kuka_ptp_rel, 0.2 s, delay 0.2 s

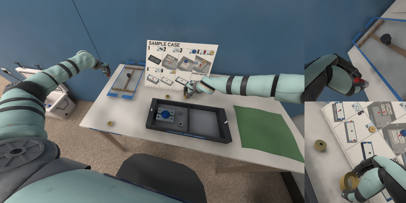R joints 92 43 -105 87 -134 39 -125, 576 -82 896, 0 0 -100, 91 41 0, 38, tips 13 14 104, 18 65 105, 4 64 105. L joints 51 69 -47 67 87 -55 29, 605 482 933, 0 1 -100, -100 -8 0, 10, tips 13 -27 104, 18 -49 105, 4 -50 105. Torso joints 280. Base. Head 14 49. Camera 115 21 1399, 57 16 -81, 24 -97 -2

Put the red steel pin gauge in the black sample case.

R: PTP_REL {A1 2.54, A2 2.10, A3 0.14, A4 3.76, A5 0.54, A6 1.99, A7 0.12}
R: GRIP(23.4)
L: PTP_REL {A1 -1.19, A2 3.57, A3 0.14, A4 8.66, A5 -0.82, A6 -1.11, A7 5.08}
L: GRIP(0.0)
